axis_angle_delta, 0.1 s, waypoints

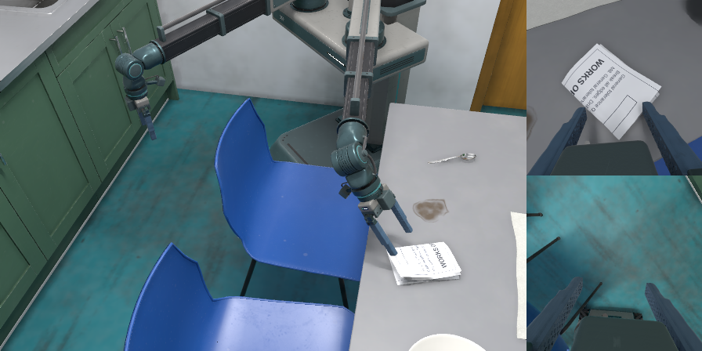R 814 32 741, 0 0 -100, 0 -100 0, 80. L 455 846 792, -25 57 -78, 91 41 0, 71. Camera 1038 1353 1756, -30 -64 -71, -87 49 -7

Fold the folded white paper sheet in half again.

right position: 0.0 0.0 0.0; rotation: 0.61 -0.71 -0.37 0.1
left position: 0.1 1.5 0.1; rotation: 0.03 0.00 1.00 24.5; gripper: 8.0
